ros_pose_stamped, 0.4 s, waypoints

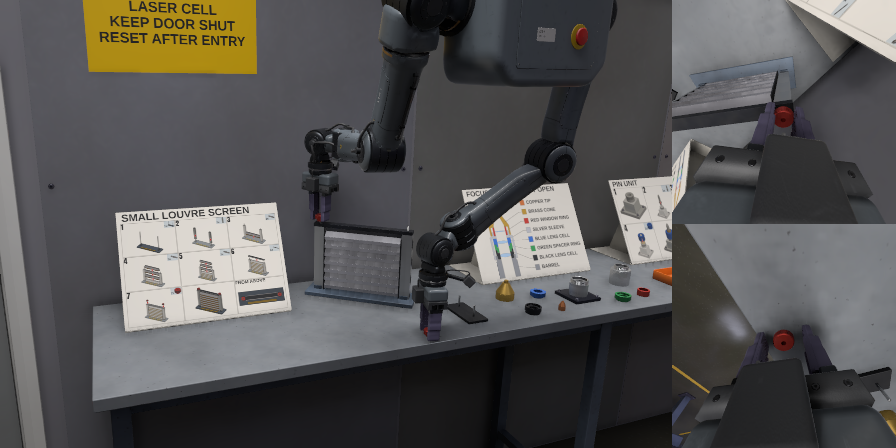R 143 68 15, 0 0 -100, 92 -39 0, 50. L 529 155 228, 0 -1 -100, 93 36 0, 27. Base. Camera -867 986 643, 82 -52 -26, -53 -85 2
right_pose: {position: {x: 0.1428, y: 0.0675, z: 0.0148}, orientation: {x: -0.835, y: -0.551, z: 0.000, w: 0.001}}
right_gripper: {position: 0.0499}
left_pose: {position: {x: 0.5288, y: 0.1552, z: 0.2277}, orientation: {x: 0.563, y: 0.826, z: -0.002, w: 0.003}}
left_gripper: {position: 0.0268}
base: {forward: 0.0000, left: 0.0000, turn_left: 0.000}

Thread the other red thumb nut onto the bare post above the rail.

right_pose: {position: {x: 0.1425, y: 0.0675, z: 0.0150}, orientation: {x: -0.834, y: -0.551, z: 0.000, w: 0.001}}
right_gripper: {position: 0.0139}
left_pose: {position: {x: 0.5288, y: 0.1552, z: 0.2269}, orientation: {x: 0.564, y: 0.826, z: -0.002, w: 0.003}}
left_gripper: {position: 0.0144}
base: {forward: 0.0001, left: 0.0000, turn_left: 0.000}
